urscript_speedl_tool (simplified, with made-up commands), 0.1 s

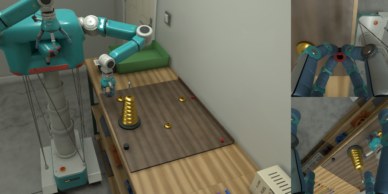R -403 546 1122, 0 100 0, 94 0 33, 126, tips 0 -73 123, 72 0 123, 0 72 123, -72 0 123. L -181 903 1231, 0 100 0, -42 0 -91, 12, tips 0 13 122, 12 0 123, 0 -13 122, -13 0 123. Base. Camera 998, 2 60 80, 100 -3 0

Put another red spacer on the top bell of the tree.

right: speedl(in_tool([0.000, 0.000, 0.000, 0.00, 0.00, 0.00]), a=5)
right: rq_move(0)
right: set_thumb([0.000, 0.000, 0.000])
right: set_index([0.000, 0.000, 0.000])
right: set_middle([0.000, 0.000, 0.000])
right: set_ring([0.000, 0.000, 0.000])
left: speedl(in_tool([0.098, 0.039, -0.198, 0.00, 0.00, 0.00]), a=5)
left: rq_move(255)
left: set_thumb([0.000, 0.000, 0.000])
left: set_index([0.000, 0.000, 0.000])
left: set_middle([0.000, 0.000, 0.000])
left: set_ring([0.000, 0.000, 0.000])
set_base([0.000, 0.000, 0.00])
